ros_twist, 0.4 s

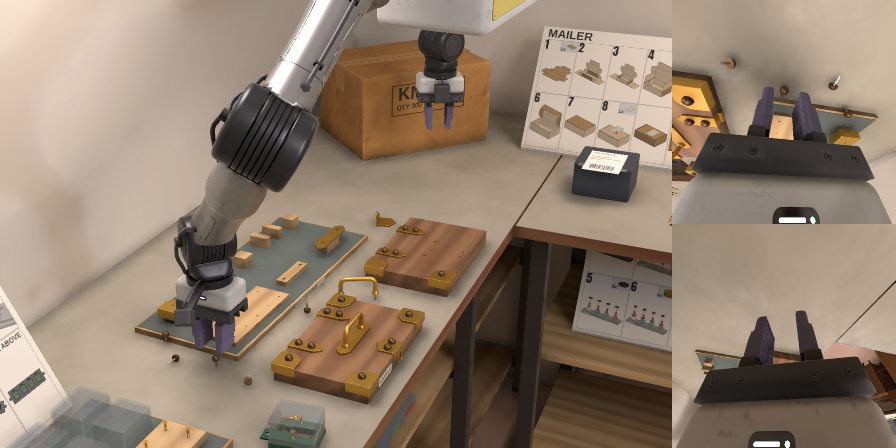R 197 -399 948, 0 0 -100, -86 -50 0, 30. L 223 424 852, 0 0 -100, 100 4 0, 26. Base. Camera -539 1464 1648, 42 -80 -43, -89 -46 -1

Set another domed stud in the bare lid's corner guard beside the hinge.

right_twist: {linear: {x: 0.000, y: 0.000, z: 0.000}, angular: {x: 0.00, y: 0.00, z: 0.00}}
right_gripper: {position: 0.030}
left_twist: {linear: {x: 0.002, y: -0.001, z: -0.050}, angular: {x: 0.00, y: 0.00, z: 0.00}}
left_gripper: {position: 0.026}
cmd_vel: {linear: {x: 0.000, y: 0.000}, angular: {z: 0.000}}
